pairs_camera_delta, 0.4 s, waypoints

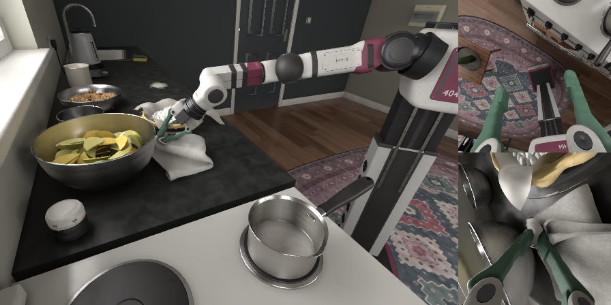R -197 -51 738, -74 58 35, 65 75 13, 8. L 510 -24 263, -5 85 52, -95 -19 23, 100. Camera 398, 5 -85 -52

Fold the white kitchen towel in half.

R: position x=-4 y=-3 z=+0 rotation rx=+0.0 ry=-0.3 rz=+0.6 grip=+20 | L: position x=+0 y=+0 z=+0
